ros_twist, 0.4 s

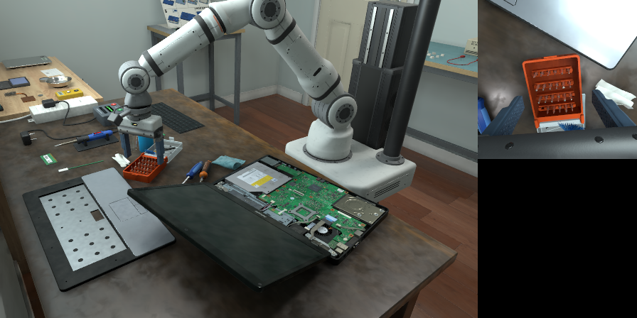R 644 -152 47, 0 0 -100, 58 -81 0, 94. Base. Camera 945 730 546, -51 -71 -49, -82 57 2

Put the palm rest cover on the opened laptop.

twist: {linear: {x: -0.002, y: 0.002, z: -0.018}, angular: {x: 0.00, y: 0.00, z: 0.02}}
gripper: {position: 0.094}
cmd_vel: {linear: {x: 0.000, y: 0.000}, angular: {z: 0.000}}
